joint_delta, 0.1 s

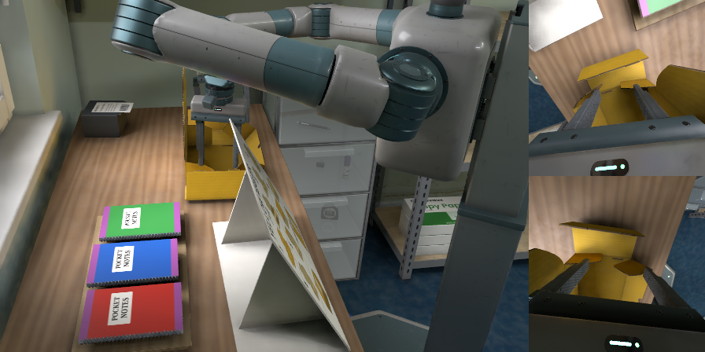R joints 81 32 -84 89 -91 93 -65, 632 -159 866, -12 5 -99, -84 -54 7, 122. L joints 105 20 -119 114 -87 63 23, 522 60 859, 3 0 -100, 92 39 3, 74. Torso joints 659. Base. Camera -85 1063 1492, 37 -78 -50, -90 -44 3

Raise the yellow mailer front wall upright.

R493513501527498493546499 L492507500494512501454499 T499 B500500500
